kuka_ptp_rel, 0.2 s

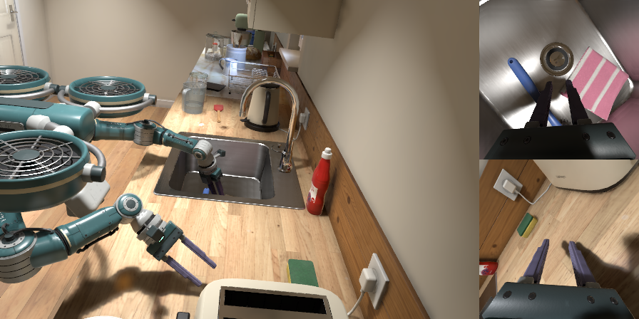R joints 89 59 -83 108 -139 70 121, 514 -283 957, 81 -18 -56, -57 -49 -66, 40. L joints 82 31 -86 51 66 -73 -98, 522 305 799, 31 23 -92, 83 -53 15, 27. Torso joints 440. Camera 535 -920 1576, 4 89 -45, 99 1 11

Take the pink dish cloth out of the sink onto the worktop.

R: PTP_REL {A1 -0.01, A2 -0.01, A3 0.00, A4 0.05, A5 -0.02, A6 0.03, A7 0.05}
L: PTP_REL {A1 -0.57, A2 -5.46, A3 -3.25, A4 -2.70, A5 -5.09, A6 1.99, A7 -2.55}
L: GRIP(25.8)
